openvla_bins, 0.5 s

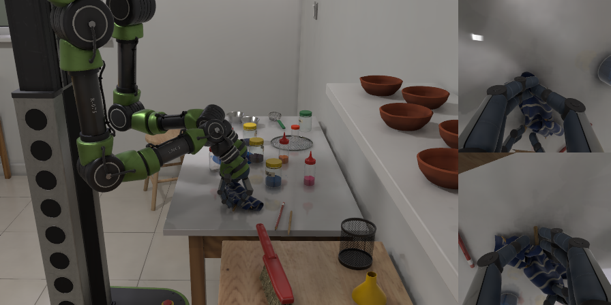R 19 154 1496, 1 93 37, -98 -6 19, 14, tips 0 -16 145, 12 15 147, -12 15 147. L 15 99 1619, 1 93 37, 100 -4 7, 0, tips 0 3 141, 12 -2 143, -12 -8 145. Base. Camera 728, -1 -93 -37

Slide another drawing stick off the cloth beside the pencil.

128 133 130 128 128 128 28 128 128 128 128 128 128 128 128 128 128 128 128 128 128 128 0 128 128 128 128 128 128 128 128 128 128 128 128
